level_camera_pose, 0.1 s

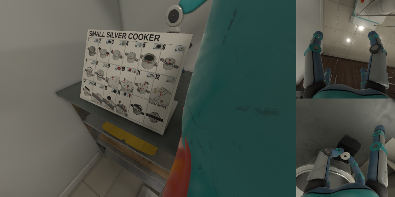R 111 198 524, 0 100 0, -67 0 -74, 18, tips 0 -15 122, 85 0 118, 0 16 123, -79 0 121. L -342 125 -232, 0 100 0, 87 0 50, 126, tips 0 73 123, 73 0 123, 0 -73 123, -73 0 123. Base. Head -60 38. Camera 291, 0 62 79, 100 0 0
R528549381500600500433500426018t500500500i500500500m500500500r500500500 L414531192500600500587500550126t500500500i500500500m500500500r500500500 B500500500 E500500

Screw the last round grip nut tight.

R528549381500600500423500436003t500510495i501500500m500484492r502500501 E501500
